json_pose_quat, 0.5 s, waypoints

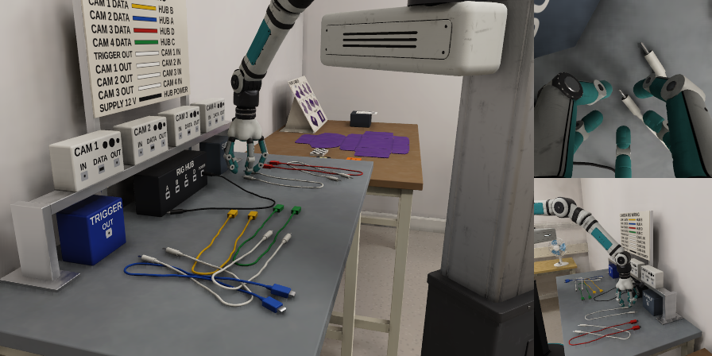R 732 86 38, 4 2 -100, -88 -47 -5, 49, tips 0 -33 147, 31 -10 147, 19 26 146, -19 27 146, -31 -10 147. Base. Camera -470 647 401, 85 -45 -29, -47 -88 0
{"arm": {"position": [0.732, 0.086, 0.038], "rotation": [0.021, -0.857, 0.515, -0.014], "gripper": 0.049, "thumb": [0.000, -0.033, 0.147], "index": [0.031, -0.010, 0.147], "middle": [0.019, 0.026, 0.146], "ring": [-0.019, 0.027, 0.146], "little": [-0.031, -0.010, 0.147]}, "base": [0.000, 0.000, 0.000]}

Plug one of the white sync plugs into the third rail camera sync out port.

{"arm": {"position": [0.720, 0.076, 0.024], "gripper": 0.039, "thumb": [0.000, -0.028, 0.147], "index": [0.026, -0.008, 0.147], "middle": [0.016, 0.022, 0.146], "ring": [-0.016, 0.022, 0.146], "little": [-0.026, -0.008, 0.147]}, "base": [0.001, 0.000, 0.000]}
